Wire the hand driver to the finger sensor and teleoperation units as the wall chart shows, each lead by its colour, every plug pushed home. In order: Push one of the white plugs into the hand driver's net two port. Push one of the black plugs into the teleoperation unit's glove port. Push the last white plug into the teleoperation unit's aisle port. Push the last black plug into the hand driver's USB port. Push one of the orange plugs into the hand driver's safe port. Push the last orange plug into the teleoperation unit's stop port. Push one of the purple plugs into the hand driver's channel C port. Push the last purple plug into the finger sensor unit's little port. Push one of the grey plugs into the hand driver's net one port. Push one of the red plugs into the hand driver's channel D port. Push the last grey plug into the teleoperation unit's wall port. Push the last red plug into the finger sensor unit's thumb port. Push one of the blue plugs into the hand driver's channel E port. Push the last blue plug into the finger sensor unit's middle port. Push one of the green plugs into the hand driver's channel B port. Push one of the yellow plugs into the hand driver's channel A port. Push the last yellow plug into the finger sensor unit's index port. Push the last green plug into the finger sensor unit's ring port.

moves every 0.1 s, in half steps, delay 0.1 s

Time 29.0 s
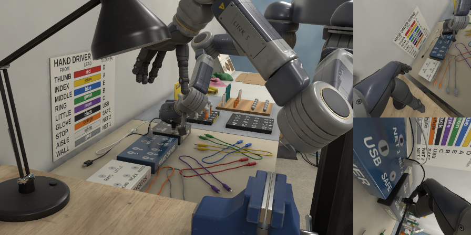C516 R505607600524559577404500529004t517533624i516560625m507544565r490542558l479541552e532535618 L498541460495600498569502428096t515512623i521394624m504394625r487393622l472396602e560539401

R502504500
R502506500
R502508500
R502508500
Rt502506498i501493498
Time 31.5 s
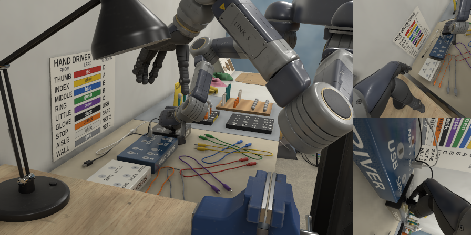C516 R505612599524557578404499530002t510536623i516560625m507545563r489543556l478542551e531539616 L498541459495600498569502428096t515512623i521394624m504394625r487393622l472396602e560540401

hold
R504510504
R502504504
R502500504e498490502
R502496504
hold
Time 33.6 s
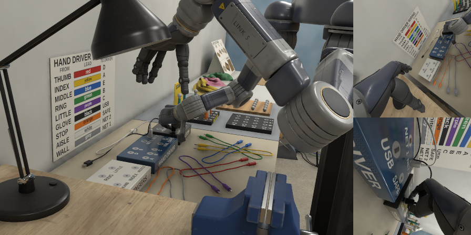C516 R505611600525558577405500530002t512535623i518559626m507545562r489543556l478542550e567577613 L498541460495600498569502428096t515512623i521394624m504394625r487393622l472396602e560539401

Re557550437
Re556546429
Re552540423
R504500500e546534418
Re540526418
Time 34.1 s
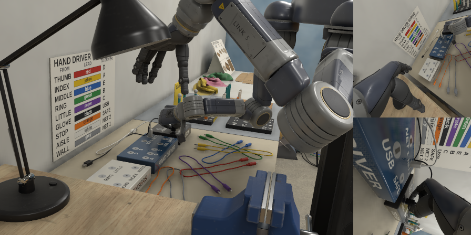C516 R505611599525558578405500530002t511535623i516559625m507545562r489543556l478542550e585592590 L498541460495600498569502428096t515512623i521394624m504394625r487393622l472396602e560539401

Re532518424
Re519510451
hold
hold
hold
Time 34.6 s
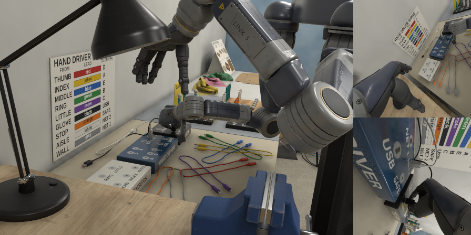C516 R505611599524558578405500530002t511535623i516559625m507545562r489543556l478542550e590594579 L498541459495600498569502428096t515512623i521394624m504394625r487393622l472396602e560539401

hold
Re493496518
Re486494533
Re484492537
Re482490539
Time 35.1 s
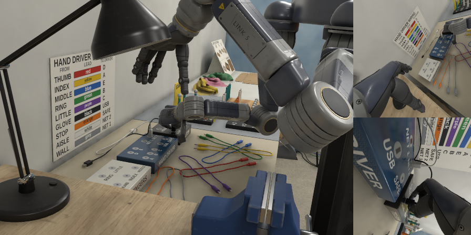C516 R505611599524558578404500530002t511535623i516559625m507545562r489543556l478542550e587593586 L498541460495600498569502428096t515512623i521394624m504394625r487393622l472396602e560539401

Rt503517494i503482493e482490535
Rt500503499i500497499
Rt500499500i500501500
Rt500498500i500502500
R502500502t500497500i500503500
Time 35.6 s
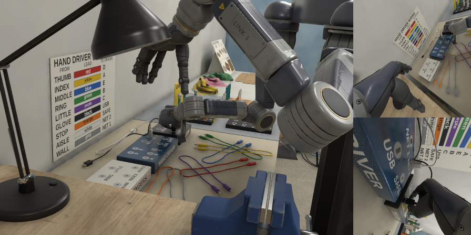C516 R506611599524558578405500530006t510533624i516562626m507545562r489543556l478542550e585592590 L498541460495600498569502428096t515512623i521394624m504394625r487393622l472396602e560539401

Rt501494500i500504500m500500502r500499501l500499501
Rt503495501i500504500m500497504r500499502l501497503
Ri499502500m500499506r500498506l500499504
Rt503498501m499500506r500499504l501498504
Rm499500503r501498504l501499505
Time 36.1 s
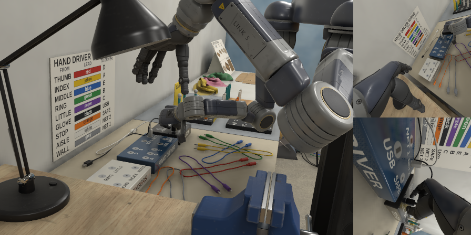C516 R506611599524558578405500530013t513527624i515566626m507544568r490541561l478540554e585592590 L498541460495600498569502428096t515512623i521394624m504394625r487393622l472396602e560539401

R500494496m500500502r501498503l501499504
R495482482t501500500m500500502r500499503l501500503
R492464470
R489444473m500500502r500500502l500500501
R489432479500502500500m500500502r500500502l500500501
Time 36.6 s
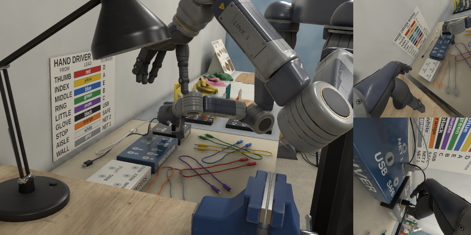C516 R503603594524558578405500530013t515527625i515566626m506544571r490539564l479539559e580593585 L498541459495600498569502428096t515512623i521394624m504394625r487393622l472396602e560539401

R478426495498504500500m500500502e420484526
R455422516498504502500m500500502r500501501e411478521
R432434534496506502500m500500502e411472515
R411464547496506502500
R401490555496506504500
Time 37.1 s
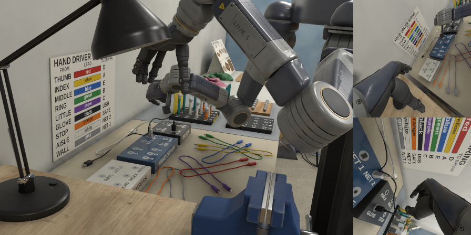C516 R491587598528560575406501534013t515527625i515566626m507543573r490540566l479539559e562588589 L498541460495600498569502428096t515512623i521394624m504394625r487393622l472396602e560539401

R399500559496508504500
R407518555496506504500
R421552546496506504500
R444580533
R469592520498502504500
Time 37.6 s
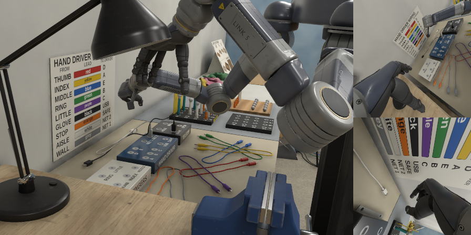C516 R466594611532563570409501541013t515527625i515566626m507543574r490540566l479539559e545578592 L498541460495600498569502428096t515512623i521394624m504394625r487393622l472396602e560539401

R487584513498502504500
R496560508e502502498
R500534504
R502514502
hold
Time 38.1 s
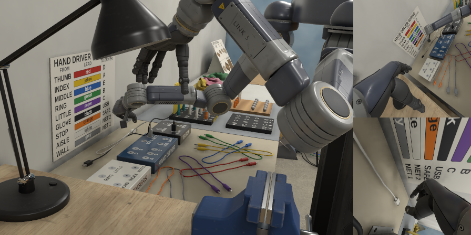C516 R462610613532564569409500542013t515527625i515566626m507543574r490540566l479539559e544579591 L498541460495600498569502428096t515512623i521394624m504394625r487393622l472396602e560539401

hold
hold
R504508506
R507520510
R509528515
R509532517
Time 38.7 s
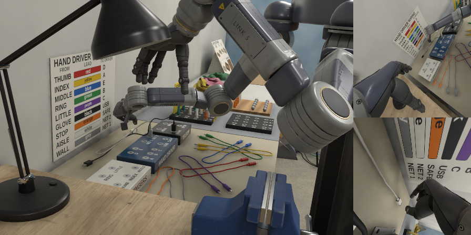C516 R463614615532565569409500542013t515527625i515566626m507543574r490540566l479539559e546580591 L498541460495600498569502428096t515512623i521394624m504394625r487393622l472396602e560539401

R509534515
R507532512
R506524508
R504516504
hold
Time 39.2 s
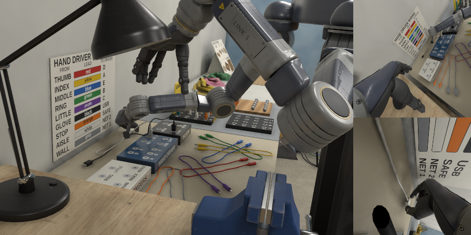C516 R464621618532564569409500542013t515527625i515566626m507543574r490540566l479539559e548581590 L498541460495600498569502428096t515512623i521394624m504394625r487393622l472396602e560539401

hold
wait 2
Rt500505500i500495500
Rt501506500i501494500
Ri501494500
Rt500506500i501494500
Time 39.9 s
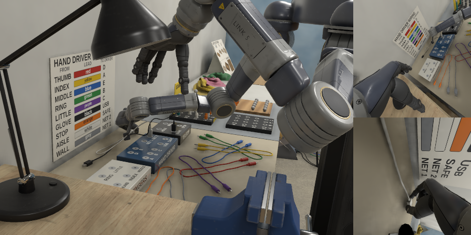C516 R464622618532565569409500542008t515530625i515563626m507543574r490540566l479539559e548582590 L498541460495600498569502428096t515512623i521394624m504394625r487393622l472396602e560539401

Rt500505500i501493500
Rt500504498i500495498
Rt501509497i501490496m500500498r500501498l500501498
Rt502511496i502489495m500500497r500500497l501500497
Rt501507498i501494498l501501497
